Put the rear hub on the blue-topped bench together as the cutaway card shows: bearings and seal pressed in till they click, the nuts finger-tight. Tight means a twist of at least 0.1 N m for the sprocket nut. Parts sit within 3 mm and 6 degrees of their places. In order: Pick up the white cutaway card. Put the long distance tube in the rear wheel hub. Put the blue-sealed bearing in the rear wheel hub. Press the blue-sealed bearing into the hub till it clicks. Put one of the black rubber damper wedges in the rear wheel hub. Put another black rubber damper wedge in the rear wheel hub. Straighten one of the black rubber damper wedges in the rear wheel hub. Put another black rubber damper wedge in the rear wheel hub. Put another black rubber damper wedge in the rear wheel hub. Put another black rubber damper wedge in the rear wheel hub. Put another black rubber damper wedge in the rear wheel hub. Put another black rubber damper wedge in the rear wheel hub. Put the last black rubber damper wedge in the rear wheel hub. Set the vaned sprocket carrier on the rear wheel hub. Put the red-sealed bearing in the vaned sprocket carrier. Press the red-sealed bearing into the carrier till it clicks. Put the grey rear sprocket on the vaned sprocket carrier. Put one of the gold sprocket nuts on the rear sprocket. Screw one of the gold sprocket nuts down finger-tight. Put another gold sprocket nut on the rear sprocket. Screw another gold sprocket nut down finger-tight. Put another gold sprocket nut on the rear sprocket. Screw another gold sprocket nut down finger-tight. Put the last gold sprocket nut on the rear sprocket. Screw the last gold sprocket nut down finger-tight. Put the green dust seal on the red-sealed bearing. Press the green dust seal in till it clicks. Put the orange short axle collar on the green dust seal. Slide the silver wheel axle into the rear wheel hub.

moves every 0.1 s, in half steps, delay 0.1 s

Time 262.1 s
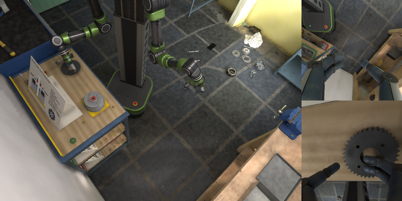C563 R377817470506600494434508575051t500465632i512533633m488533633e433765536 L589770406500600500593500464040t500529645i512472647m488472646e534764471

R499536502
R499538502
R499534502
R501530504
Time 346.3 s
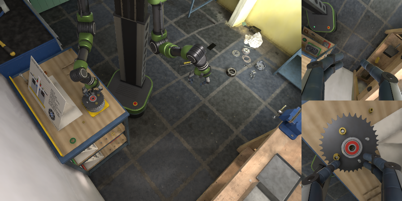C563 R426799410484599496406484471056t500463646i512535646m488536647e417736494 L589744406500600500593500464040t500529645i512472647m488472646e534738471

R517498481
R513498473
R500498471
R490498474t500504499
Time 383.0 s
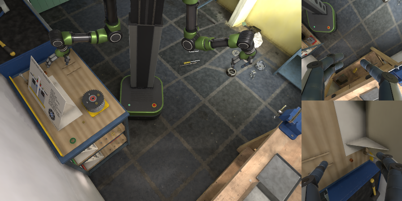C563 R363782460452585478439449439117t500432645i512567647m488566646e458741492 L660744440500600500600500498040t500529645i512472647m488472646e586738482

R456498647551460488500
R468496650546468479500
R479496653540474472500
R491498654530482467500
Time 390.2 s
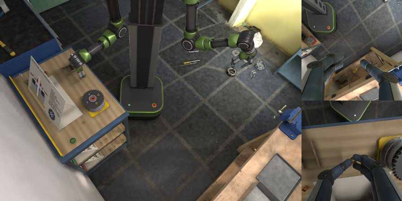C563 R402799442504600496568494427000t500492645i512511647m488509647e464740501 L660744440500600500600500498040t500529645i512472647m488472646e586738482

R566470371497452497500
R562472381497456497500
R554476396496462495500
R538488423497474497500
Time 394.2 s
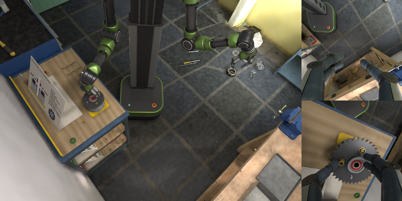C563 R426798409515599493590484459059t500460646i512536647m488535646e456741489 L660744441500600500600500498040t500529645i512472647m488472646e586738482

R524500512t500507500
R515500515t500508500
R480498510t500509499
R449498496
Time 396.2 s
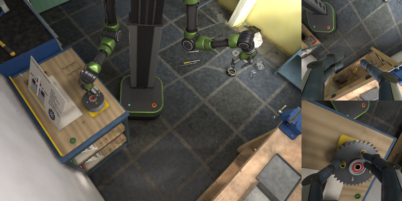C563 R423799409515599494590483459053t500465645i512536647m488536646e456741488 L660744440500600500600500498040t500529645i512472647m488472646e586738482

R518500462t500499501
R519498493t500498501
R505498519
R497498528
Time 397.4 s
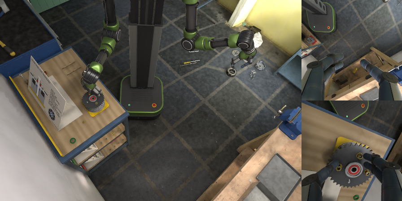C563 R428799411515599494590484459055t500463645i512536647m488536646e457741491 L660744440500600500600500498040t500529645i512472647m488472646e586738482

R460500468t500503500
R496500447t500501500
R518500462t500498500
R519500493
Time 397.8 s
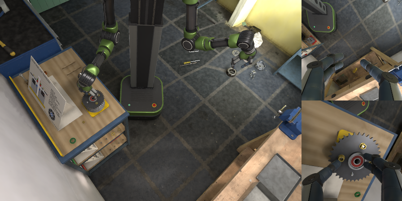C563 R424799405515599494590483459054t500465645i512536647m488536646e455741485 L660744440500600500600500498040t500529645i512472647m488472646e586738482

R505498519
R497498528
R498498530t500499501
R506502529
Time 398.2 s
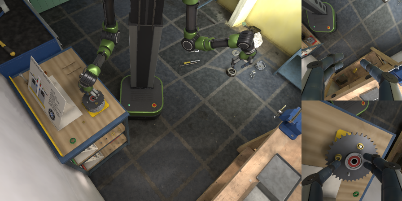C563 R425799406515599493590484460056t500462645i512536647m488536646e456741487 L660744440500600500600500498040t500529645i512472647m488472646e586738482

R517502524
R525500514
R525500514t500505499
R517500516t500507499
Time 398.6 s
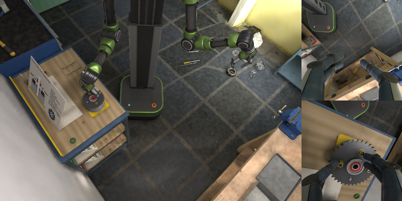C563 R428799410515599494590484459060t500458646i512536647m488536646e457741490 L660744441500600500600500498040t500529645i512472647m488472646e586738482

R482500509t500508499
R449500496
R460500468
R494500448
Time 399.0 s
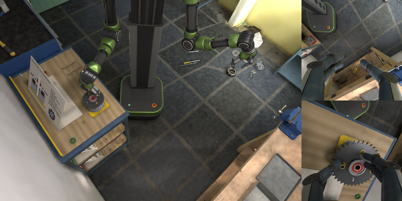C563 R424799410515599494590484459053t500465645i512536647m488536646e457741490 L660744440500600500600500498040t500529645i512472647m488472646e586738482

R518500462t500499500
R518498491t500499500
R507498517
R497498528
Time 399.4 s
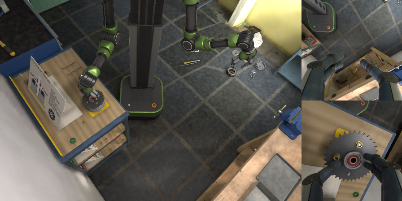C563 R426799405515599494590484459054t500464645i512536647m488536646e455741485 L660744440500600500600500498040t500529645i512472647m488472646e586738482

R498498530t500499500
R505500532t500498500
R517502524
R525500514t500503500
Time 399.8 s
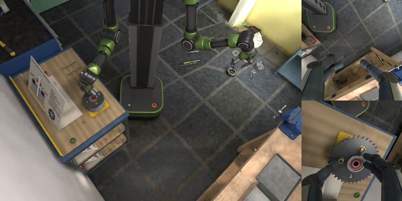C563 R425799408515599493590484459059t500460645i512536647m488536646e456741488 L660744440500600500600500498040t500529645i512472647m488472646e586738482

R525500514
R517500516t500507500
R482500509t500508500
R448500500t500507500
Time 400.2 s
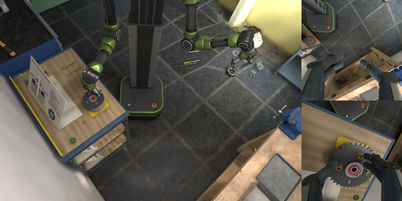C563 R428799411515599494590484459055t500463646i512536647m488536646e457741491 L660744440500600500600500498040t500529645i512472647m488472646e586738482

R445500497
R466500499t500501500
R488500503t500498500
Rt500497500
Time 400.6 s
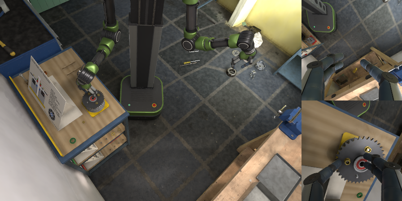C563 R421799410515599494590483459052t500466646i512536647m488536646e456741489 L660744440500600500600500498040t500529645i512472647m488472646e586738482

hold
hold
hold
hold
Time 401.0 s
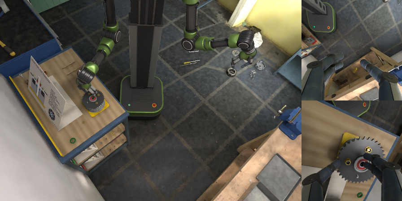C563 R421799411515599494590484459055t500463646i512536647m488536646e456741489 L660744440500600500600500498040t500529645i512472647m488472646e586738482

R515500471
R527500449
R530498458
R518498491
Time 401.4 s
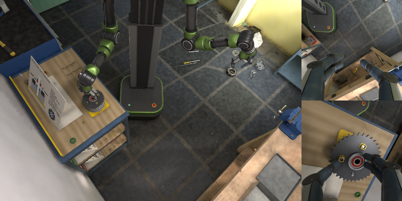C563 R424799405515599494590484459056t500463646i512536647m488536646e455741486 L660744440500600500600500498040t500529645i512472647m488472646e586738482

R505498517
R495500526498500499500
R498500530
R507500531
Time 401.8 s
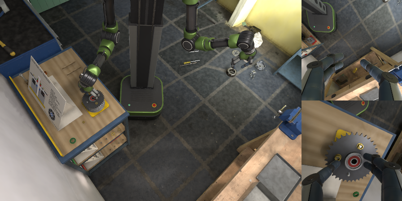C563 R425799406515599493590483460056t500462646i512536647m488536646e456741487 L660744440500600500600500498040t500529645i512472647m488472646e586738482

R519500524
R525500514t500504499
R524500512t500506499
R515500515t500506499
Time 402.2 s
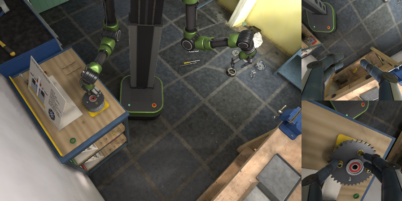C563 R428799410515599493590483459058t500461645i512536647m488536646e457741490 L660744441500600500600500498040t500529645i512472647m488472646e586738482

R478498510t500505500
R448500498t500501500
R460500470t500499501
R495500445
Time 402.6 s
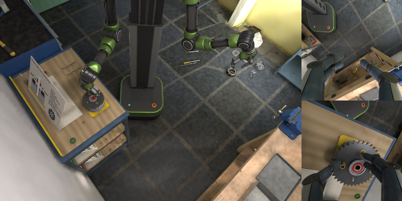C563 R424799410516599493590483459054t500465645i512536647m488536646e457741491 L660744440500600500600500498040t500529645i512472647m488472646e586738482

R518500460
R518500491
R505498517
R497498528
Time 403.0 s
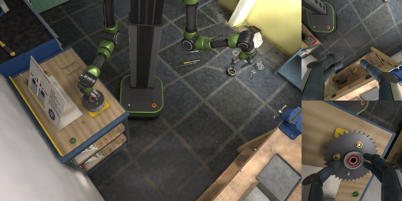C563 R426799404515599493590483459055t500463646i512536647m488536646e455741484 L660744440500600500600500498040t500529645i512472647m488472646e586738482

R498498530
R506502529
R517502522t500501499
R525500514t500503499
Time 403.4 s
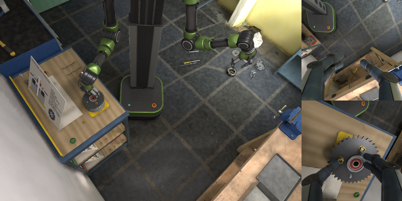C563 R426799409515599493590483460058t500461646i512536647m488536646e456741489 L659744440500600500600500498040t500529645i512472647m488472646e586738482

R525500514t500503499
R515500517t500505500
R478500510
R447500496
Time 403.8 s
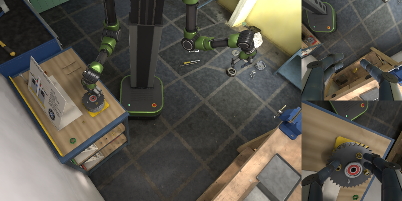C563 R429799411515599493590483459055t500463645i512536647m488536646e457741491 L660744440500600500600500498040t500529645i512472647m488472646e586738482

R460498468t500499500
R496498447t500499500
R518500462
R516500491
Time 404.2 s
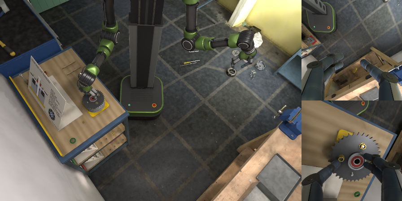C563 R424799405516599493590483459055t500463645i512536647m488536646e455741486 L660744440500600500600500498040t500529645i512472647m488472646e586738482

R505498517
R497498528
R498498530
R506502529
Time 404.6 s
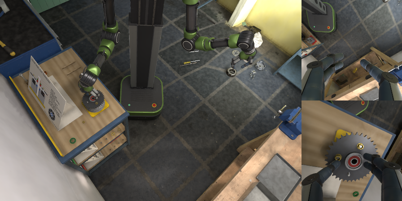C563 R425799407515599492590483460056t500462646i512536647m488536646e456741487 L660744440500600500600500498040t500529645i512472647m488472646e586738482

R517502522502502499500t500501500
R525500514t500503500
R525500514
R515500515t500504500
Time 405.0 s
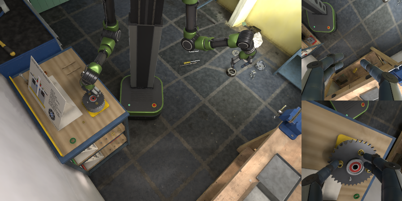C563 R428799410515599493590483459058t500461646i512536647m488536646e457741490 L660744441500600500600500498040t500529645i512472647m488472646e586738482

R478500510t500504500
R447500496t500501500
R460500470
R496498447
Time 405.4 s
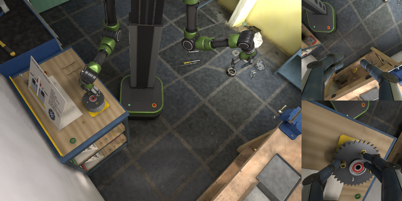C563 R424799410515599493589483459055t500464646i512536647m488536646e457741490 L660744440500600500600500498040t500529645i512472647m488472646e586738482

R518498462
R518498491
R505498517
R495498526
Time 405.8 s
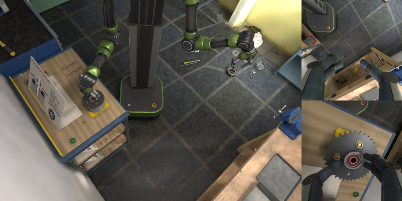C563 R426799405515599493590483459055t500464646i512536647m488536646e455741485 L660744440500600500600500498040t500529645i512472647m488472646e586738482

R498500530
R507502531
R517502524
R525500514
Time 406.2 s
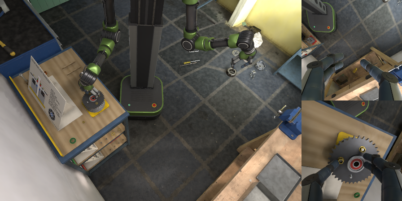C563 R426799409515599493590483459058t500461646i512536647m488536646e456741489 L660744440500600500600500498040t500529645i512472647m488472646e586738482

R524500512
R513500515
R477500508t500503499
R447500496t500501500
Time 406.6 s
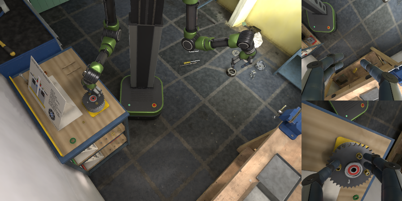C563 R429799411515599493590483459056t500463646i512536647m488536646e457741491 L660744440500600500600500498040t500529645i512472647m488472646e586738482

R460498468
R496498447
R518500462
R517500493
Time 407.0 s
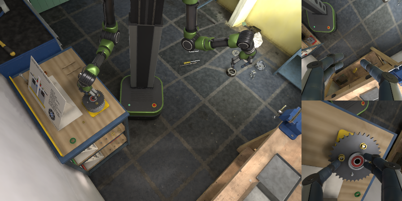C563 R424799405515599493590483459055t500463646i512536647m488536646e455741486 L660744440500600500600500498040t500529645i512472647m488472646e586738482

R505498517
R497498528
R498498530
R506502529
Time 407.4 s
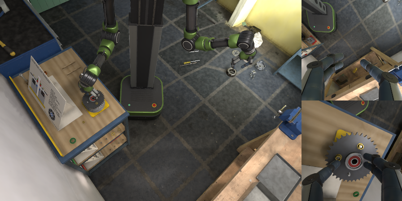C563 R425799407515599493590483459057t500462646i512536647m488536646e456741487 L660744440500600500600500498040t500529645i512472647m488472646e586738482

R517502522
R524500512
R524500512
R513500515t500503499
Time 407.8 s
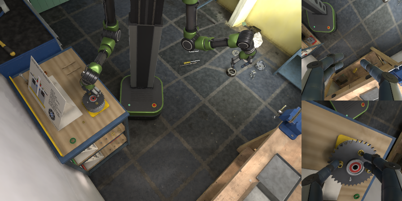C563 R428799410515599493590484459058t500461646i512536647m488536646e457741490 L660744441500600500600500498040t500529645i512472647m488472646e586738482

R476500509t500504499
R444500501t500501500
R446498499
R468498499
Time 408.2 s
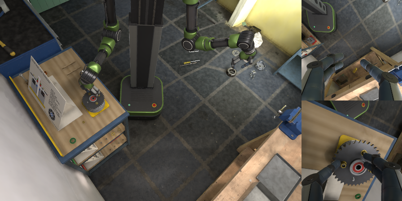C563 R423799411516599493589483459055t500464645i512536647m488536646e456741489 L660744440500600500600500498040t500529645i512472647m488472646e586738482

hold
R499500502
hold
hold
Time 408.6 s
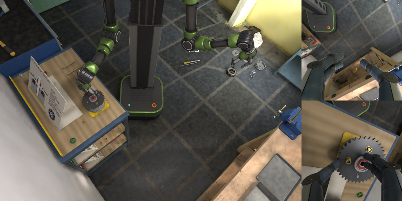C563 R421799410515599493590483459055t500463646i512536647m488536646e456741489 L660744440500600500600500498040t500529645i512472647m488472646e586738482

hold
hold
hold
R515500473
R530500450
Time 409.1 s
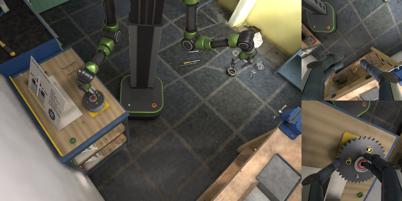C563 R422799410515599493589483459055t500463646i512536647m488536646e456741488 L660744440500600500600500498040t500529645i512472647m488472646e586738482

R532498458
R520498490
R505498517
R495498528
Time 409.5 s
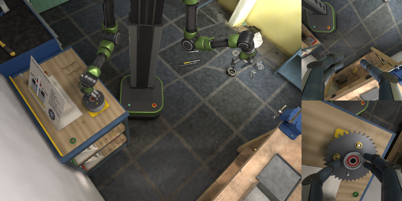C563 R426799404515599493590484459055t500463646i512536647m488536646e455741484 L660744440500600500600500498040t500529645i512472647m488472646e586738482

R499500532
R507500531
R519500524
R525500514
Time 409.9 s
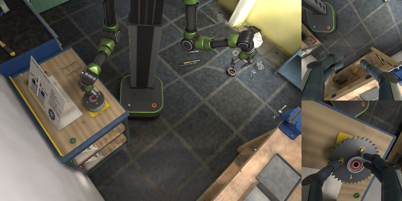C563 R427799409515599493590483459058t500461646i512536647m488536646e457741489 L660744440500600500600500498040t500529645i512472647m488472646e586738482

R522500512t500503500
R512500513t500504499
R476500509t500502500
R448500498
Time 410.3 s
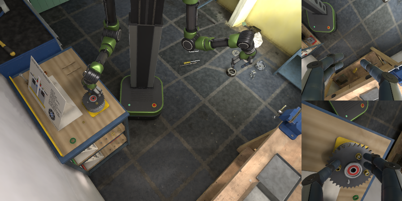C563 R429799411515599493590483459055t500464645i512536647m488536646e457741491 L660744440500600500600500498040t500529645i512472647m488472646e586738482

R460500470t500499500
R496498447
R518498460
R516498491
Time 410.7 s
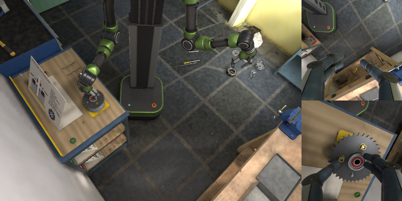C563 R425799405515599493590483459056t500462645i512536647m488536646e456741486 L660744440500600500600500498040t500529645i512472647m488472646e586738482

R505500517t500501500
R497500528
R499500532
R507500531
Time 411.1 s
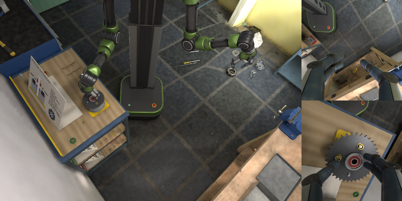C563 R425799406515599493590483459056t500462645i512536647m488536646e456741486 L660744440500600500600500498040t500529645i512472647m488472646e586738482

R519500522t500503500
R524500512
R524500510
R513500515
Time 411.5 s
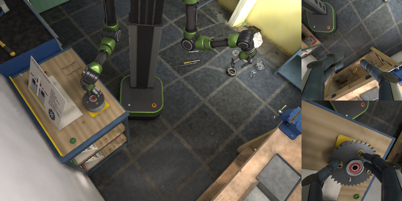C563 R428799410515599493590484459058t500461646i512536647m488536646e457741490 L660744441500600500600500498040t500529645i512472647m488472646e586738482

R477500508t500503500
R448498498t500501500
R460498470t500499500
R494498448
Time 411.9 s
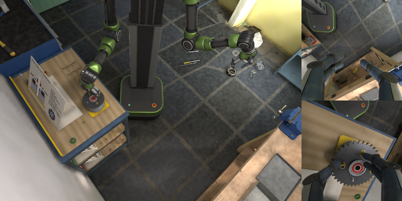C563 R424799409516599493589483459054t500464646i512536647m488536646e456741488 L660744440500600500600500498040t500529645i512472647m488472646e586738482

R518500460
R516500491
R505500517t500501500
R497498528
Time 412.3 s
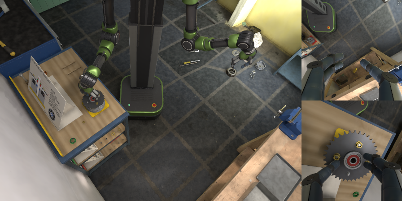C563 R426799405515599493590483459056t500463646i512536647m488536646e455741485 L660744440500600500600500498040t500529645i512472647m488472646e586738482

R500498531
R506500529
R517500522
R524500512t500503500
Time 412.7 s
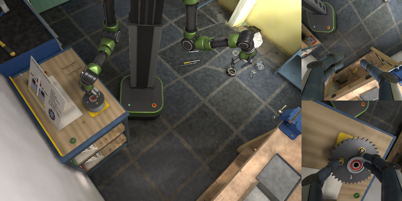C563 R427799409515599493590483459057t500461646i512536647m488536646e457741489 L660744440500600500600500498040t500529645i512472647m488472646e586738482

R522500511t500503500
R512500513t500504499
R476500509
R448500498t500501500
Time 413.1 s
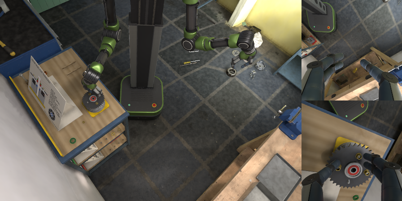C563 R429799411515599493590483459054t500464645i512536647m488536646e457741491 L660744440500600500600500498040t500529645i512472647m488472646e586738482

R460498470t500499500
R496498447
R518500460t500499500
R516500491
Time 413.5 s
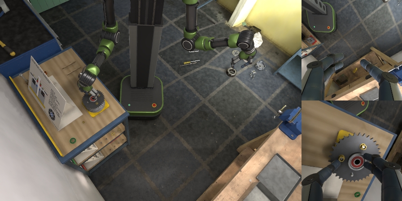C563 R425799405515599493590483459055t500463645i512536647m488536646e456741486 L660744440500600500600500498040t500529645i512472647m488472646e586738482

R505498517
R497498528
R498498530
R507500531
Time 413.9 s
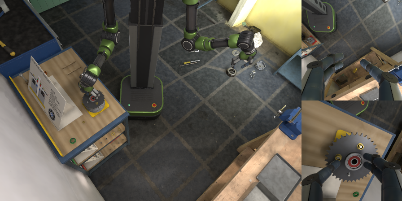C563 R425799407515599493590483459057t500461645i512536647m488536646e456741487 L660744440500600500600500498040t500529645i512472647m488472646e586738482

R519500524
R525500514t500504500
R525500514t500505500
R515500515t500506500
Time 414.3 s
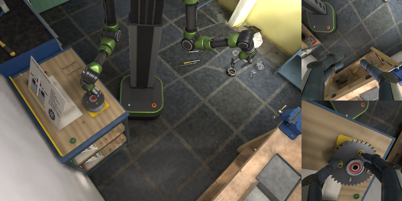C563 R428799410515599493590483459059t500459645i512536647m488536646e457741490 L660744441500600500600500498040t500529645i512472647m488472646e586738482

R480500510t500506500
R448500498t500502500
R460500470t500499500
R493500446
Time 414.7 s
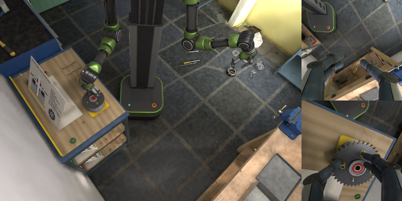C563 R424799410515599493589483459053t500465645i512536647m488536646e456741489 L660744440500600500600500498040t500529645i512472647m488472646e586738482

R518500460
R518498491
R505498517
R497498528
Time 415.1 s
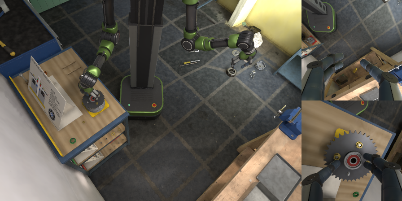C563 R426799404515599493590483459055t500463646i512536647m488536646e455741484 L660744440500600500600500498040t500529645i512472647m488472646e586738482

R498498530
R507502531
R519502522
R525500514
